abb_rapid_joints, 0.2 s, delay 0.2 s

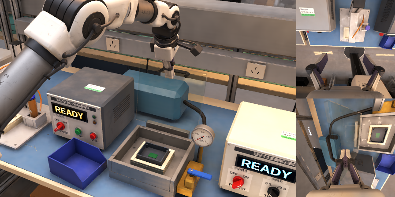R joints 135 18 62 -9 -53 79, 720 -420 1150, 33 0 -94, -94 0 -33, 0. L joints 156 0 81 0 -75 0, 562 248 1255, 0 0 -100, 0 -100 0, 96. Torso joints 680. Camera -125 -727 1586, 79 35 -51, 42 -91 1
T_ROB_R: MoveAbsJ [135.2,18.2,61.6,-9.5,-53.3,79.5], vmax, fine, tool0;
T_ROB_R: g_MoveTo 0.0;
T_ROB_L: MoveAbsJ [156.3,0.0,80.8,-0.1,-75.4,0.0], vmax, fine, tool0;
T_ROB_L: g_MoveTo 96.0;
Set_torso [679.9];

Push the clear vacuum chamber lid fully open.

T_ROB_R: MoveAbsJ [137.3,19.0,66.9,-12.4,-53.6,81.1], vmax, fine, tool0;
